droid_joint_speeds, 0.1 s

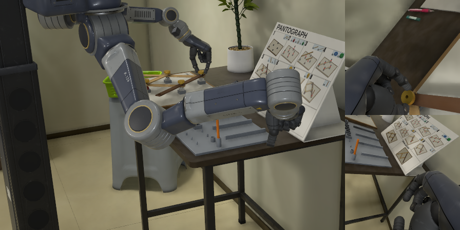R joints 87 59 -44 58 93 -109 -73, 359 -522 134, 6 30 -95, 70 67 26, 16, tips 18 25 107, 17 68 108, 6 43 74, -10 40 66, -22 39 60. L joints 51 80 -94 57 101 -46 -28, 641 334 70, 2 0 -100, -89 45 -1, 7, tips 6 -30 125, 24 -60 126, 7 -45 69, -10 -42 62, -22 -41 55. Torso joints 501. Base. Camera -366 -1539 629, 40 86 -33, 90 -44 -6

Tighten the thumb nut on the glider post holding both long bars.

[0.00, 0.00, 0.00, 0.00, 0.00, 0.00, 0.00, 0.83, 0.000, 0.000, 0.000, 0.000, 0.000, 0.000, 0.000, 0.000, 0.000, 0.000, 0.000, 0.000, 0.000, 0.000, 0.000, 0.00, 0.00, 0.00, 0.00, 0.00, 0.00, 0.00, 1.00, -0.013, -0.011, 0.001, 0.005, 0.011, -0.003, 0.000, 0.000, 0.000, 0.000, 0.000, 0.000, 0.000, 0.000, 0.000, 0.000, 0.000, 0.000, 0.00]
